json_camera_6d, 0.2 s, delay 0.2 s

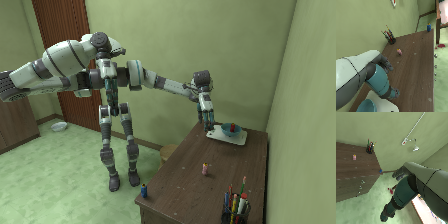R -254 -73 854, 1 91 41, 29 39 -87, 119, tips 21 -14 152, 30 130 154, 6 130 155. L 195 67 989, 1 91 41, -23 -40 89, 67, tips 21 -14 154, 29 -101 155, 6 -101 155. Camera 610, -1 -91 -41
{"right": {"position": [-0.254, -0.073, 0.854], "rotation": [0.956, -0.130, 0.263, 0.293, 0.390, -0.873], "gripper": 0.119, "thumb": [0.021, -0.014, 0.152], "index": [0.030, 0.130, 0.154], "middle": [0.006, 0.130, 0.155]}, "left": {"position": [0.195, 0.067, 0.989], "rotation": [-0.972, 0.104, -0.209, -0.234, -0.400, 0.886], "gripper": 0.067, "thumb": [0.021, -0.014, 0.154], "index": [0.029, -0.101, 0.155], "middle": [0.006, -0.101, 0.155]}}

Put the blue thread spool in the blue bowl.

{"right": {"position": [-0.254, -0.073, 0.854], "rotation": [0.956, -0.131, 0.263, 0.293, 0.390, -0.873], "gripper": 0.119, "thumb": [0.021, -0.014, 0.152], "index": [0.030, 0.130, 0.154], "middle": [0.006, 0.130, 0.155]}, "left": {"position": [0.141, 0.081, 0.917], "rotation": [-0.981, 0.092, -0.169, -0.192, -0.401, 0.896], "gripper": 0.064, "thumb": [0.022, -0.015, 0.153], "index": [0.029, -0.101, 0.155], "middle": [0.005, -0.101, 0.155]}}
